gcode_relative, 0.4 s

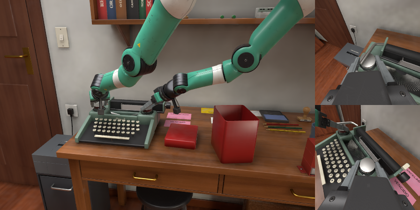R 418 176 118, 73 31 -61, 39 -92 0, 46. L 538 378 119, 79 -1 -61, -2 -100 0, 47. Base. Camera -509 477 497, 87 -33 -36, -36 -93 -1

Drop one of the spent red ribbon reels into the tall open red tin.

T1 G91 G1 X-1.3 Y-1.5 Z2.0 A0.0 B0.0 C0.0 S36.6
T2 G91 G1 X-1.4 Y-0.1 Z2.1 A0.0 B0.0 C0.0 S37.3
